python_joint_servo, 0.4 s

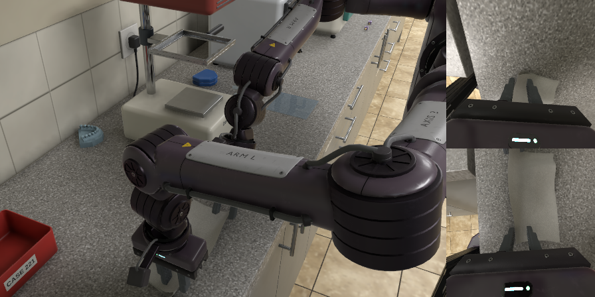R joints 91 -13 -109 73 -46 7 -91, 419 249 35, -1 42 -91, 100 0 -1, 26. L joints 99 82 -113 96 -73 7 14, 419 445 34, 2 -14 -99, 100 0 2, 26. Torso joints 795. Camera 144 852 647, 35 -74 -57, -90 -43 2
right.servo_j([1.580, -0.219, -1.908, 1.271, -0.807, 0.128, -1.581])
right.gripper.move(0.026)
left.servo_j([1.727, 1.428, -1.967, 1.680, -1.269, 0.118, 0.250])
left.gripper.move(0.026)
torso.move(0.795)

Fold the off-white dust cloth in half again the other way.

right.servo_j([1.717, -0.130, -1.835, 1.455, -0.890, 0.156, -1.581])
left.servo_j([1.799, 1.469, -1.890, 1.791, -1.413, 0.102, 0.179])
left.gripper.move(0.081)
